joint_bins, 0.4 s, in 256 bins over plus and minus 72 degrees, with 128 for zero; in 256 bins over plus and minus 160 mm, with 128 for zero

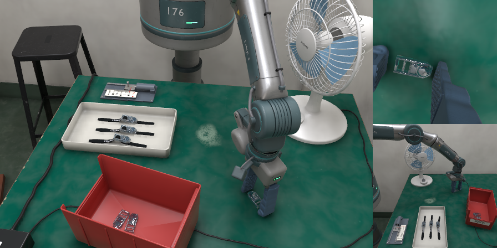R joints -20 89 41 -2 56 -103, 688 227 764, -9 -7 -99, -83 -55 11, 58. Torso joints 330. Camera 1236 136 1451, -74 -8 -67, -11 99 0

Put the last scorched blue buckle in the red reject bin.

128 128 128 128 128 128 101 128
